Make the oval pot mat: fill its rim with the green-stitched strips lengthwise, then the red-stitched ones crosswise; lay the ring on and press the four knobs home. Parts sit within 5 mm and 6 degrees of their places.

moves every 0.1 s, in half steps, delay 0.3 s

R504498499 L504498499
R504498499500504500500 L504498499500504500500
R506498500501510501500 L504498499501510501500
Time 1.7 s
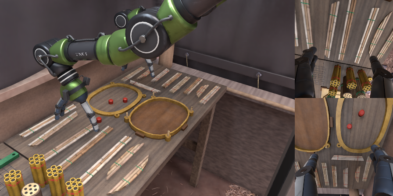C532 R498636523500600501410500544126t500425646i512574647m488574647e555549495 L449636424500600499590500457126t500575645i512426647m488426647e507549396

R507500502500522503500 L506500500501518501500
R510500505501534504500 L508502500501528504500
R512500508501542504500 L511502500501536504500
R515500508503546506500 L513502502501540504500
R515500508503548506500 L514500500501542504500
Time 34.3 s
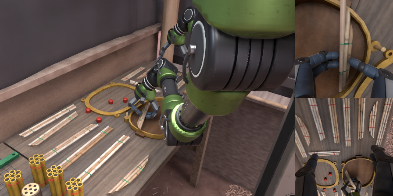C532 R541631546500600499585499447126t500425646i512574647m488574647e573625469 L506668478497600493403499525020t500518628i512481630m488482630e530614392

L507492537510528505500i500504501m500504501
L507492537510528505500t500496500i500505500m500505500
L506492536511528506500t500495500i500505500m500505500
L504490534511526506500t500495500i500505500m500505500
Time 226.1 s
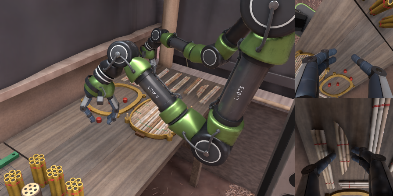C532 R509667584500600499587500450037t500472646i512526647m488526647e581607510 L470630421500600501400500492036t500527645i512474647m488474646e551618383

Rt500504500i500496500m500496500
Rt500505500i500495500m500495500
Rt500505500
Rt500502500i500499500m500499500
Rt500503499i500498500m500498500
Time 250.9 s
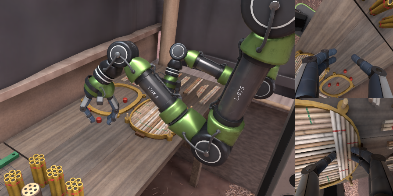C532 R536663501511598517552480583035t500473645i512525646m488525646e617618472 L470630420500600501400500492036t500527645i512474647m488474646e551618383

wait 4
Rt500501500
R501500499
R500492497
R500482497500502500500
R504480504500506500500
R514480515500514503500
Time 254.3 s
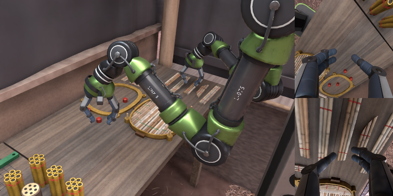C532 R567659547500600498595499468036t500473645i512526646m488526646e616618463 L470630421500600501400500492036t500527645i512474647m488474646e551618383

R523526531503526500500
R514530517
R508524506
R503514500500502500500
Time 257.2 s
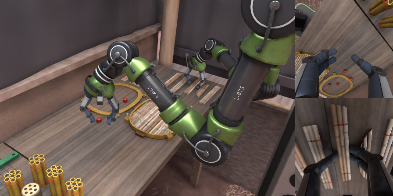C532 R573668555500600499584500446027t500477645i512521647m488521647e614618464 L470630421500600501400500492036t500527645i512474647m488474646e551618383

R463480507500502500500
R449484510
R442490514
R439494513
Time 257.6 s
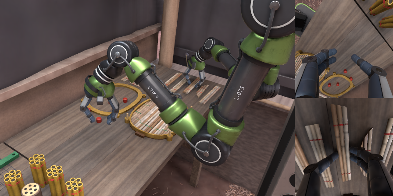C532 R570666556500600499584499446026t500478645i512521647m488521647e614618466 L470630421500600501400500492036t500527645i512474647m488474646e551618383

R442496511
R452496507
R463498504501502501500
R477504502
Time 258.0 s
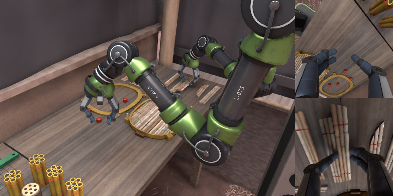C532 R561664558500600499584499446026t500478645i512521647m488521647e612619472 L470630421500600501400500492036t500527645i512474647m488474646e551618383

R489508500
R497510500
R501510499
hold
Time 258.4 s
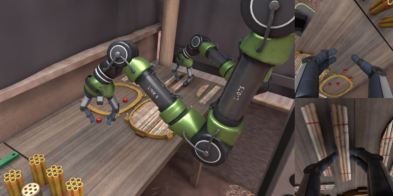C532 R556665559500600499584499445026t500478645i512521647m488521647e611619474 L470630421500600501400500492036t500527645i512474647m488474646e551618383

hold
hold
hold
hold
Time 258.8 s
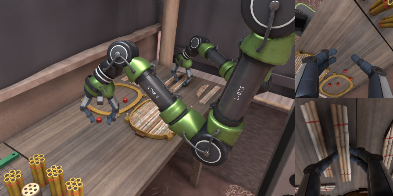C532 R555666559500600499583500445027t500478645i512521647m488522647e612619474 L470630420500600501400500492036t500527645i512474647m488474646e551618383

R501490499
R500480497500498500500
R496472487500490500500
R490468474500480500500
R483472456500470500500
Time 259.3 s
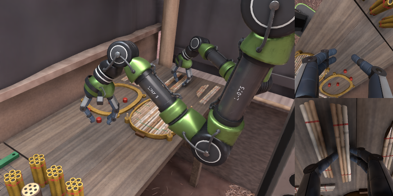C532 R555666559500600499583500445027t500478645i512522647m488522647e611619474 L470630421500600501400500492036t500527645i512474647m488474646e551618383

R478476444500462500500
R477480437500458500500t500502500i500497499m500497499
R475482435500456500500
R475482433500454500500
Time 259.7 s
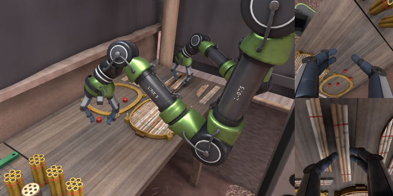C532 R554661555500600499589500454027t500478645i512522647m488522647e612619472 L470630421500600501400500492036t500527645i512474647m488474646e551618383

R474484431500454500500
R476486430500454500500
R477490431501456499500
R478492433503456497500
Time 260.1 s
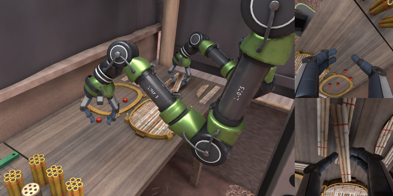C532 R550659545501600500597499476027t500477645i512521646m488521647e615618470 L470630421500600501400500492036t500527645i512474647m488474646e551618383

R477496434504456496500
R477496434506456495500
R478498436506456495500
R480498434504456493500
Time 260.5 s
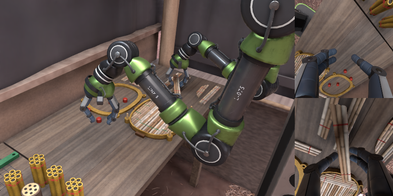C532 R546657534502600502600498500027t500477645i512521646m488521647e617618468 L470630421500600501400500492036t500527645i512474647m488474646e551618383

R481496436504456493500
R480496434504456493500
R480496434504456493500
R480498434503456492500
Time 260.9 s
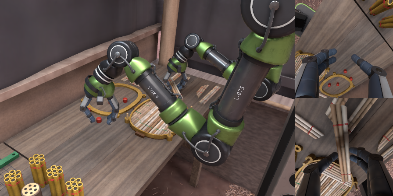C532 R542657524504600506597494524027t500477645i512521646m488521647e619618468 L470630421500600501400500492036t500527645i512474647m488474646e551618383

R478498436503456492500
R478496436503456492500
R478496436503456492500
R478496436503456492500
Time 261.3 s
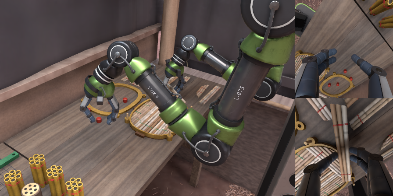C532 R539656515507599510588489546027t500477645i512521646m488521647e620618469 L470630421500600501400500492036t500527645i512474647m488474646e551618383

R477496434502456490500
R477496434502456490500
R478500438500458489500
R482508446502462490500
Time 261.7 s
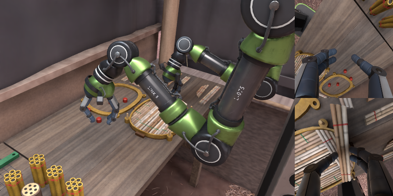C532 R535656505509599514575484565027t500477645i512521646m488521647e619618471 L470630421500600501400500492036t500527645i512474647m488474646e551618383

R485518454500470492500
R493528469500480494500
R495530483
R499522493
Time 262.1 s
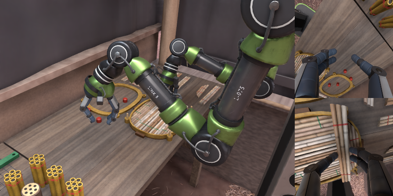C532 R532657496511598518557479579027t500477645i512521646m488521647e615618474 L470630421500600501400500492036t500527645i512474647m488474646e551618383

hold
R501504499
hold
hold
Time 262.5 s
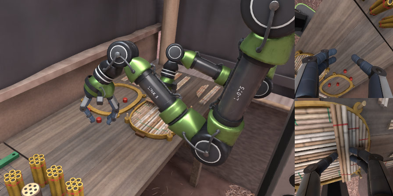C532 R531661493512598518552478583027t500477645i512521646m488521647e615619474 L470630420500600501400500492036t500527645i512474647m488474646e551618383

hold
R501504501499500501500
R501508501497500503500
R501512501
R501512499t500502500i500499500m500499500
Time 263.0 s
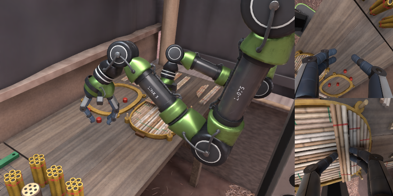C532 R531661493512598518552478583027t500477645i512521646m488521647e615619474 L470630420500600501400500492036t500527645i512474647m488474646e551618383

Rt500501500
Rt500499500i500501500m500501500
R503502500t500497500i500502500m500502500
Rt500496500i500504500m500504500
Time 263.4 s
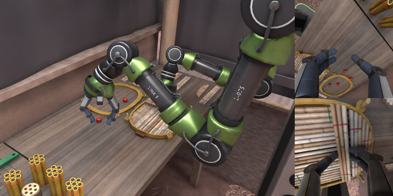C532 R531663493511598517552480583027t500477646i512521647m488521647e616618474 L470630421500600501400500492036t500527645i512474647m488474646e551618383

Rt500496500
Rt500496500
Rt500496500i500503500
Rt500496501i500503500m500504500
